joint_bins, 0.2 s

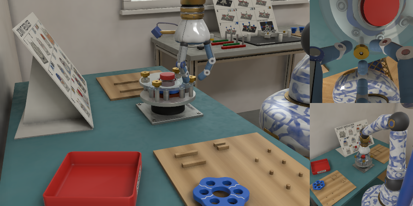R joints 43 6 27 122 -4 52 132, 393 -100 114, 0 0 -100, -82 -58 0, 33, tips 0 -25 146, 22 10 146, -20 14 146. Torso joints 461. Base. Camera 759 666 361, -30 -88 -36, -94 33 -3

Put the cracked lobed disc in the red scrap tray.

128 123 128 123 131 137 125 70 128 124 128 131 130 128 125 130 128 128 128 128 128
